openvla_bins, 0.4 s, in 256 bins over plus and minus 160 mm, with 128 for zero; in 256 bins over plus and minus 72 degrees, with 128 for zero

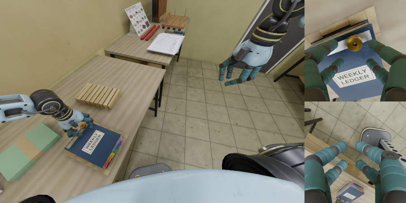R 290 -80 377, 0 60 80, 34 76 -56, 12, tips 18 -21 131, 19 8 131, -19 8 131, -19 -21 131. L -345 133 512, 0 59 80, 68 -59 43, 47, tips 19 28 131, 19 -35 131, -19 -28 131, -19 28 131. Base. Camera 571, 0 -59 -80

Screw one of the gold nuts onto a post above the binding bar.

128 128 128 128 128 128 29 128 128 128 128 128 128 128 128 128 128 128 128 129 121 134 128 84 68 109 128 128 128 128 128 128 128 128 128 128 128 128 128 128 128
